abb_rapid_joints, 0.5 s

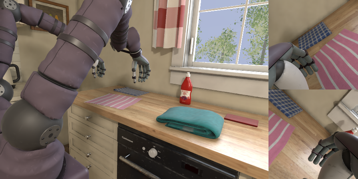R joints -13 28 21 98 -60 44 56, 649 -7 188, 0 0 -100, 99 13 0, 40, tips 15 15 139, 21 69 140, 4 70 140, -12 71 136, -27 74 121. L joints -3 11 0 105 -42 33 32, 622 313 179, 0 0 -100, -99 -11 0, 40, tips 15 -14 139, 21 -69 140, 4 -70 140, -12 -71 136, -27 -74 121. Torso joints 506. Camera -65 -566 326, 76 62 -21, 64 -77 4
T_ROB_R: MoveAbsJ [-12.8,27.7,20.5,97.8,-59.7,43.9,55.7], vmax, fine, tool0;
T_ROB_R: g_MoveTo 40.0;
T_ROB_R: Set_thumb [15.2,14.5,139.5];
T_ROB_R: Set_index [21.0,68.9,140.3];
T_ROB_R: Set_middle [4.1,70.1,140.5];
T_ROB_R: Set_ring [-12.5,71.1,136.0];
T_ROB_R: Set_little [-27.2,73.8,120.8];
T_ROB_L: MoveAbsJ [-3.0,10.8,-0.4,105.4,-42.4,32.9,32.2], vmax, fine, tool0;
T_ROB_L: g_MoveTo 39.9;
T_ROB_L: Set_thumb [15.5,-14.5,139.5];
T_ROB_L: Set_index [21.0,-68.9,140.2];
T_ROB_L: Set_middle [4.2,-69.9,140.4];
T_ROB_L: Set_ring [-12.5,-71.1,136.0];
T_ROB_L: Set_little [-27.2,-73.8,120.8];
Set_torso [505.7];

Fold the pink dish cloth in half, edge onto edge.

T_ROB_R: MoveAbsJ [-17.0,45.5,20.4,80.4,-62.9,44.2,52.7], vmax, fine, tool0;
T_ROB_R: g_MoveTo 42.2;
T_ROB_R: Set_thumb [15.3,12.6,139.6];
T_ROB_R: Set_index [20.9,70.2,140.5];
T_ROB_R: Set_middle [4.1,70.7,140.7];
T_ROB_R: Set_ring [-12.5,71.5,136.0];
T_ROB_R: Set_little [-27.3,73.7,120.8];
T_ROB_L: MoveAbsJ [-2.1,19.8,-4.8,100.0,-46.9,28.4,38.4], vmax, fine, tool0;
T_ROB_L: g_MoveTo 42.1;
T_ROB_L: Set_thumb [15.2,-12.6,139.6];
T_ROB_L: Set_index [21.0,-70.3,140.5];
T_ROB_L: Set_middle [4.1,-70.5,140.6];
T_ROB_L: Set_ring [-12.5,-71.5,136.0];
T_ROB_L: Set_little [-27.3,-73.7,120.8];
